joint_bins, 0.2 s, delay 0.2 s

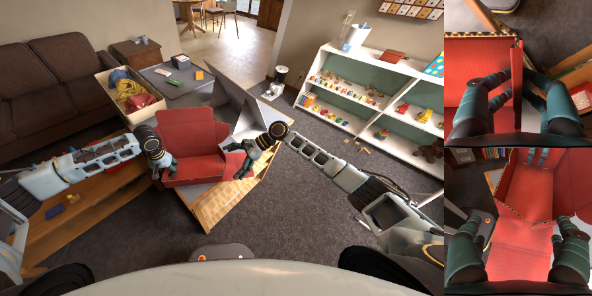R joints 39 40 -51 91 98 -70 11, 452 -66 885, -13 73 -67, 96 27 11, 112, tips 19 -66 130, 19 68 129, -19 68 130, -19 -68 130. L joints 59 52 -78 104 68 -82 -35, 445 217 842, 1 0 -100, -5 100 0, 6, tips 19 10 128, 19 -12 128, -19 -11 127, -19 10 128. Torso joints 717. Base. Head -3 53. Camera 127 -4 1414, 60 -3 -80, -5 -100 0

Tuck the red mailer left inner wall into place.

139 123 123 130 121 116 121 225 128 131 128 128 126 129 128 124 129 128 130 129 128 128 128 128 128 128 128 0 128 128 128 128 128 128 128 128 128 128 128 128 128 128 128 128 128 128
